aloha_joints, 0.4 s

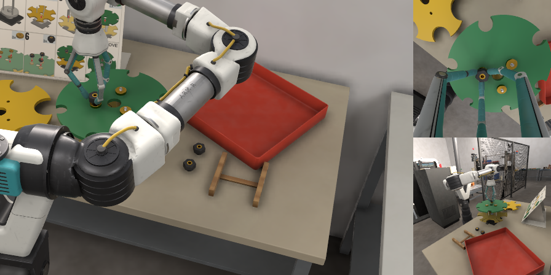R joints 104 34 -86 104 -80 98 -26, 459 -51 202, -1 0 -100, 11 -99 0, 27, tips 0 -19 199, 18 10 199, -17 8 199. Torso joints 297. Base. Camera -632 -439 1140, 73 6 -68, 14 -99 7
[1.815, 0.598, -1.492, 1.818, -1.390, 1.707, -0.447, 0.15, 0.000, -0.019, 0.199, 0.018, 0.010, 0.199, -0.017, 0.008, 0.199, 0.297, 0.000, 0.000, 0.000]

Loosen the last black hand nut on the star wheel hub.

[1.762, 0.590, -1.428, 1.811, -1.423, 1.757, -1.597, 0.07, 0.000, 0.000, 0.193, -0.005, -0.003, 0.190, 0.007, -0.002, 0.189, 0.297, 0.000, 0.000, 0.000]
